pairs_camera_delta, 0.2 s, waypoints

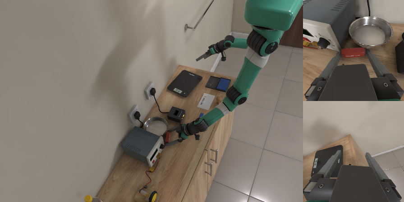R 356 -302 1732, -55 30 78, 73 -29 62, 80. L 103 218 1451, -66 38 64, 15 -78 61, 80. Base. Camera 2075, -17 -63 -76

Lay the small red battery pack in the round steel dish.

R: position x=+0 y=+0 z=+0 rotation rx=-0.1 ry=+0.0 rz=+0.0 | L: position x=-1 y=+1 z=+2 rotation rx=+0.0 ry=+0.2 rz=-0.1 | base forward=+0 left=+0 turn_left=+0.0
